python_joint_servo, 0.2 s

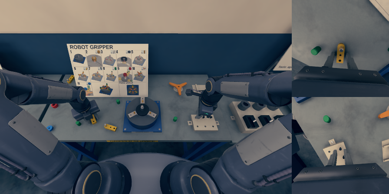R joints -17 14 -26 122 -20 44 -69, 354 -268 60, 0 0 -100, 96 -26 0, 21. L joints -6 20 -21 125 -22 34 35, 350 283 15, 0 0 -100, 51 -86 0, 38. Torso joints 503. Base. Head 0 54. Camera 45 0 647, 58 0 -81, 0 -100 0
right.servo_j([-0.296, 0.248, -0.458, 2.136, -0.344, 0.761, -1.203])
right.gripper.move(0.021)
left.servo_j([-0.110, 0.345, -0.373, 2.177, -0.389, 0.587, 0.612])
left.gripper.move(0.038)
torso.move(0.503)
base.move(0.000, 0.000, 0.000)
head.move(-0.002, 0.950)

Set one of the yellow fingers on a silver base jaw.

left.servo_j([-0.110, 0.344, -0.372, 2.176, -0.389, 0.590, 0.611])
left.gripper.move(0.000)
